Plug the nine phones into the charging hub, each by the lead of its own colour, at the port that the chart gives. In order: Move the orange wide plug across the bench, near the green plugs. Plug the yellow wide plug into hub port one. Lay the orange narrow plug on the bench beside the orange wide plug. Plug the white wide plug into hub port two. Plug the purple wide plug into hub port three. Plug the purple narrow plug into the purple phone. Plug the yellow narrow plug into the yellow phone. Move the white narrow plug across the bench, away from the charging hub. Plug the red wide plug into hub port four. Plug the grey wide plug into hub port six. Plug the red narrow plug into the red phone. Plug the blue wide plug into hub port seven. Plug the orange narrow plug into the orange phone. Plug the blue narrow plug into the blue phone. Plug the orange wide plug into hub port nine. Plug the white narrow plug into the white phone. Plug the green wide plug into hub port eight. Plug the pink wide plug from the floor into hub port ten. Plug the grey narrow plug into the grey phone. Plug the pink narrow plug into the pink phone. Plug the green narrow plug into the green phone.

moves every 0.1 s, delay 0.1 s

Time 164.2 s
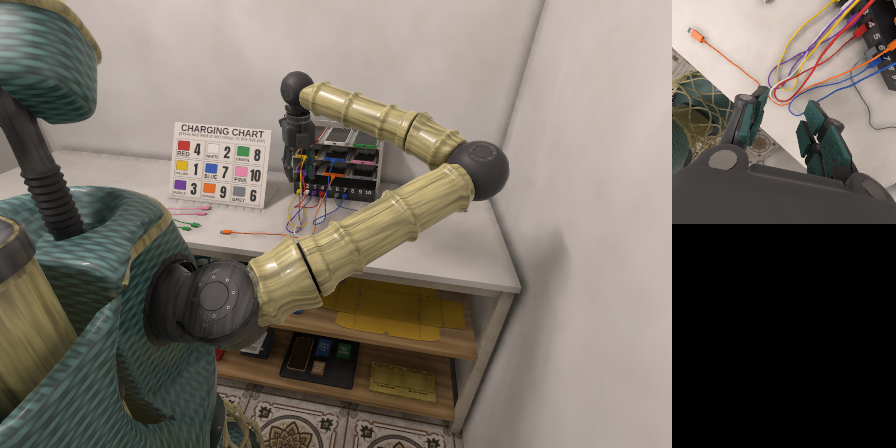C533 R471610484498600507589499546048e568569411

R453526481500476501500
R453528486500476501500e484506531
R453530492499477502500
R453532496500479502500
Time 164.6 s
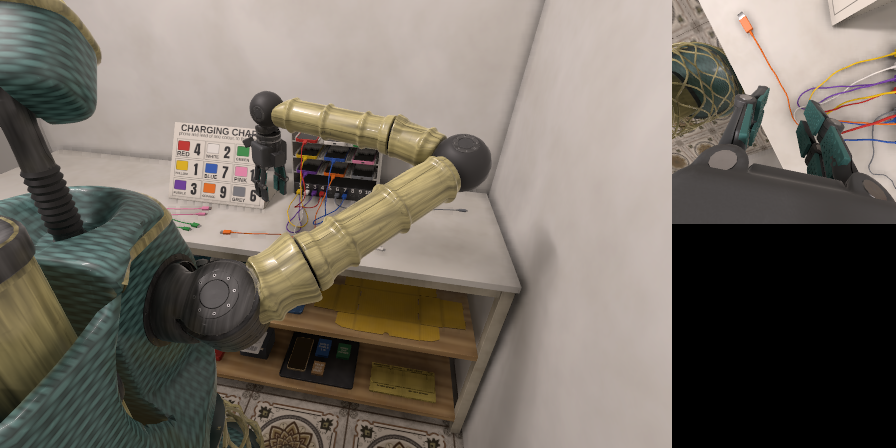C533 R451621477495600506567499574049e561571424

R453532498500480502500
R456532500500482501500
R462533502500486501500
R469532502500490502500
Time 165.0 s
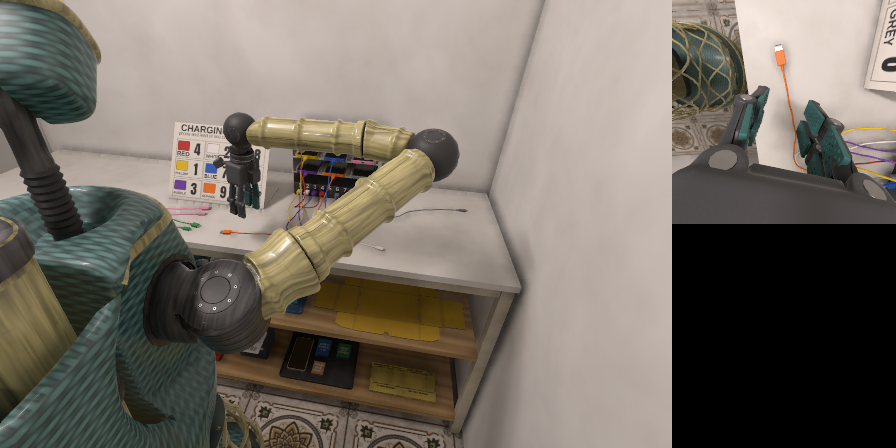C533 R432635477493600504544500590049e550574441

R480527501500494502500e486517519
R490521501501497501500
R496512500
R499504500
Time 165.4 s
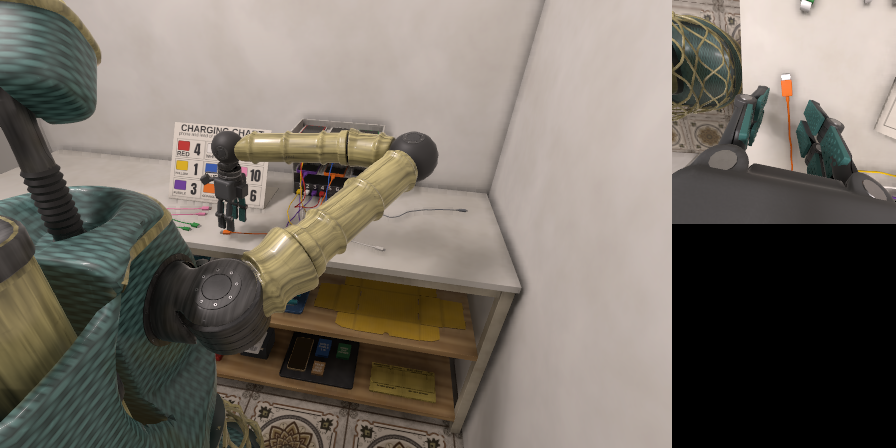C533 R425645478491600504536500593049e546579446

hold
hold
hold
R500503500500500500492
R501507500
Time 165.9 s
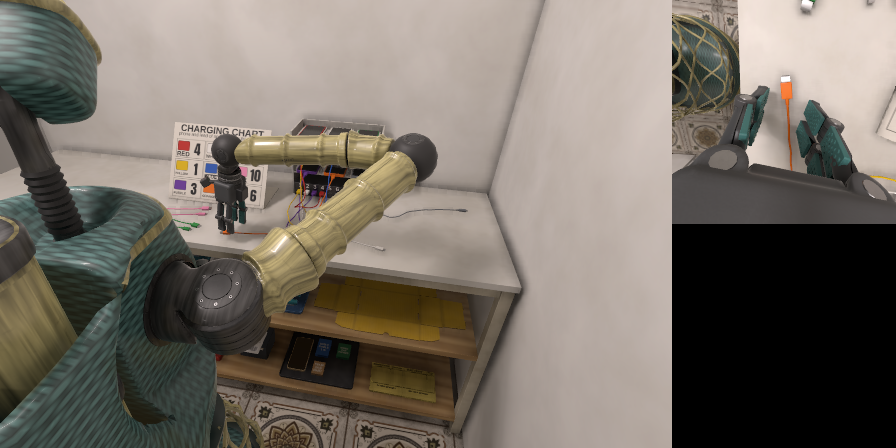C533 R424646478491599504536500593049e546579446

R501510500500499500500
R501511500
R500510500
R499509500
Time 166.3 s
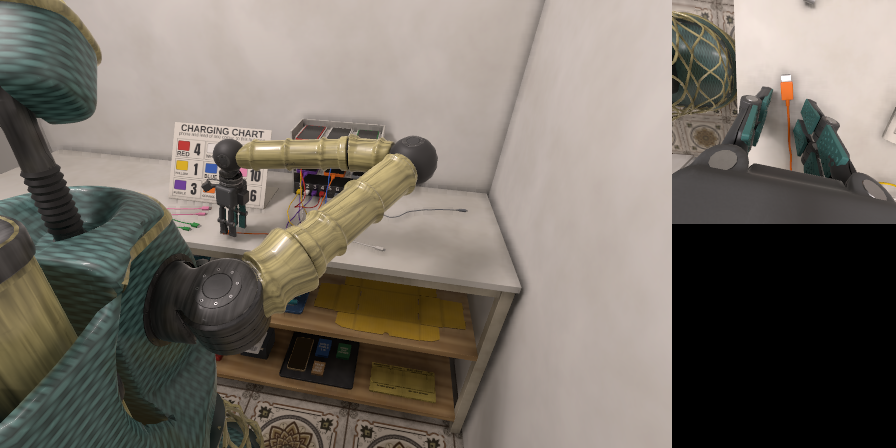C533 R425650478491599504536500593041e546581447

R499508500
R499506500500500500480
R499503498
R498503497
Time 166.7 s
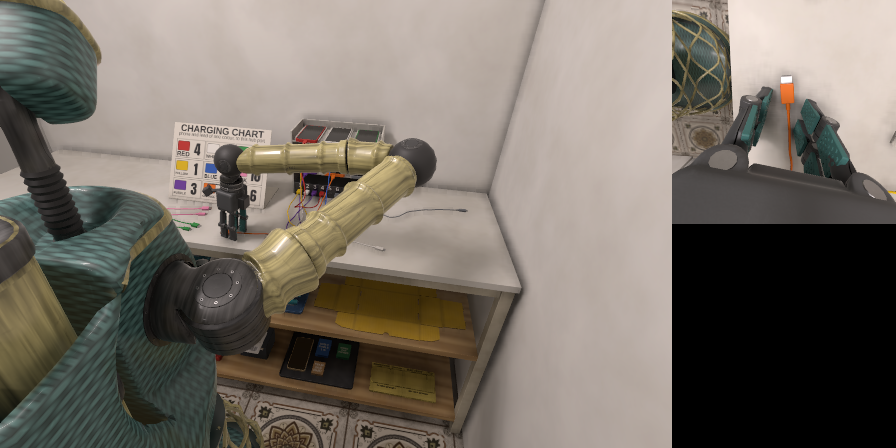C533 R425653478491599504536500593028e546582447

hold
R499502498500500500490
R499502499
hold
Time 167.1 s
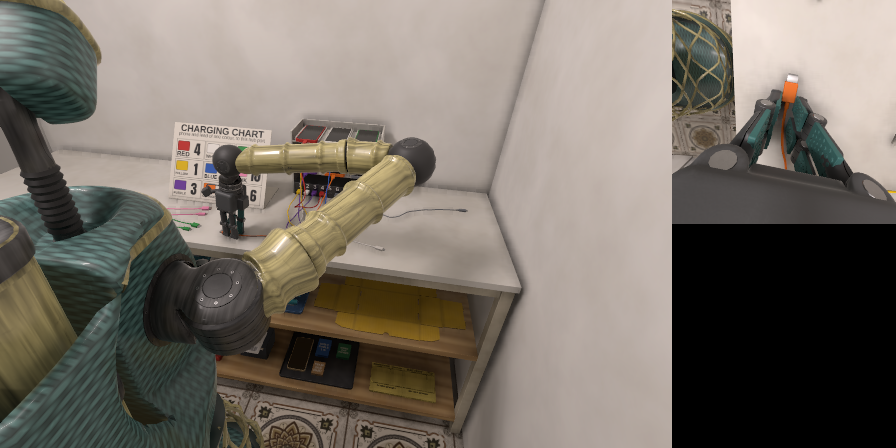C533 R424653478491600504536500593015e546582448

hold
R500500500
R501491500
R504479499500501500490
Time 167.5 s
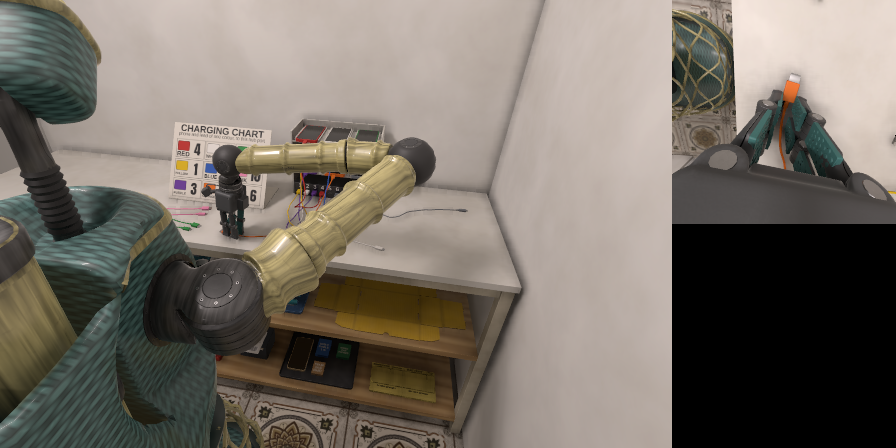C533 R425653478491600504536500593015e546581447

R512467497500504500500
R520461495500507500500e519486477
R527460494500509501500
R530463494500510501500
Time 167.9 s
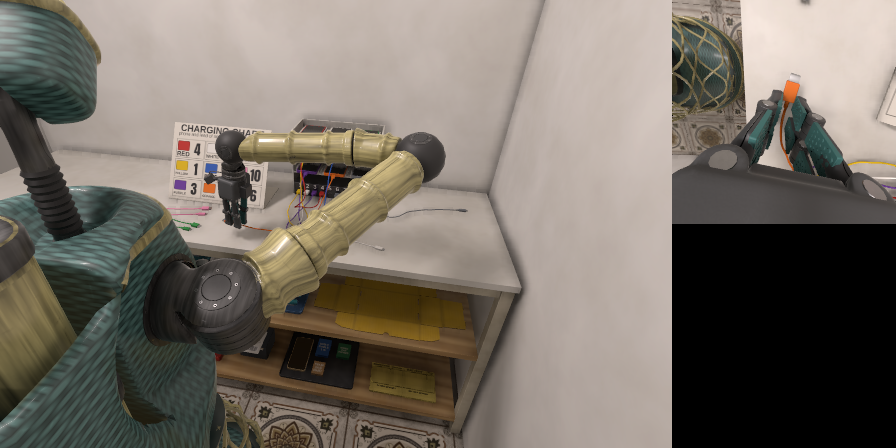C533 R431638476490599505543499590015e553575437

R533467494499511500500
R535470494499512500500
R539473494500513500500
R543477495500514500500
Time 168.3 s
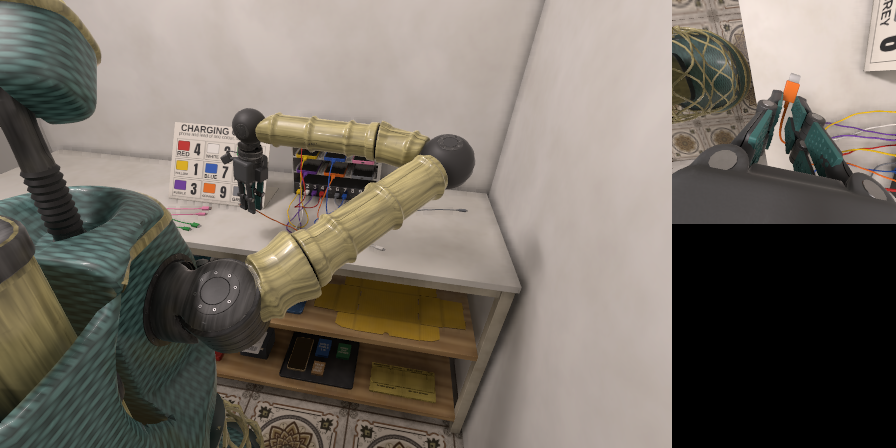C533 R446624473490599507557500582015e564572420

R546483496500515500500
R547488498500515500500
R547492500500515499500e522514463
R549494502500516499500e521517463
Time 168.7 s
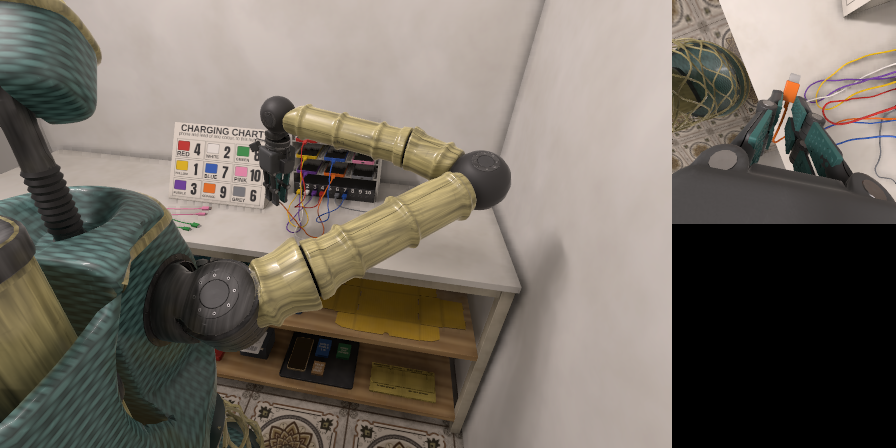C533 R466617470491599509574501567015e574576402

R548498506501517500500
R547501510501517500500
R545504514500516499500
R543506517500516499500
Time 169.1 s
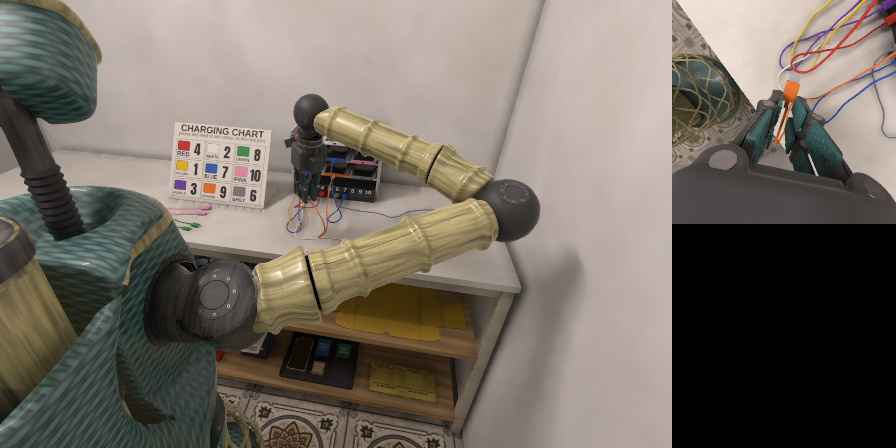C533 R487616473493599512588501547015e581583388

R542509522501516499500
R540512525502516500500
R537515529501516500500
R534518532501516499500
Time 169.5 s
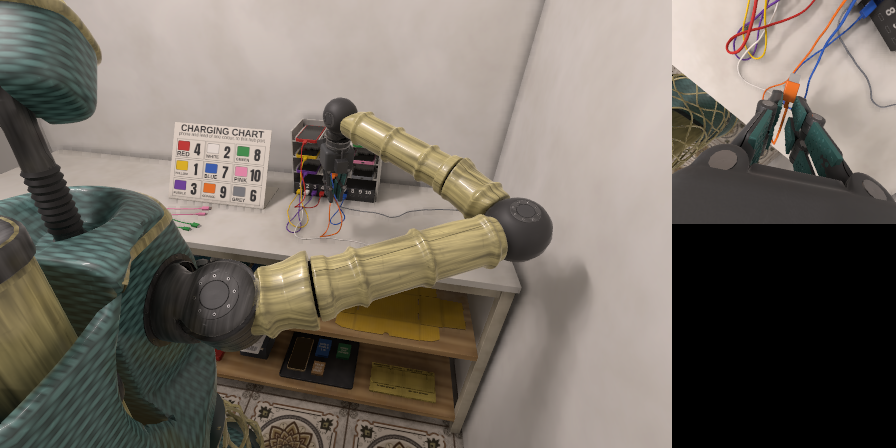C533 R505621482495599514597501525015e583587383

R529521535501515499500e499507509
R523522536502514499500e497506514
R518524538502513499500e496503517
R513524539501512499500e494501522
